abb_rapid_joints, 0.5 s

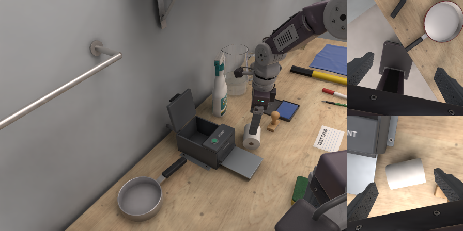R joints 66 54 83 6 39 -50, 267 -610 109, 9 -4 -99, -36 -93 1, 102. L joints -31 25 61 0 94 31, 407 -19 420, 0 0 -100, 0 -100 0, 110. Torso joints 823. Camera 547 62 740, -1 -77 -64, -99 10 -11
T_ROB_R: MoveAbsJ [66.0,53.9,82.8,6.1,38.9,-49.7], vmax, fine, tool0;
T_ROB_R: g_MoveTo 101.9;
T_ROB_L: MoveAbsJ [-30.6,25.4,61.1,0.0,93.5,30.6], vmax, fine, tool0;
T_ROB_L: g_MoveTo 110.0;
Set_torso [822.5];

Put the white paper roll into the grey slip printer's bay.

T_ROB_R: MoveAbsJ [65.9,56.6,82.2,6.3,36.9,-49.9], vmax, fine, tool0;
T_ROB_R: g_MoveTo 98.9;
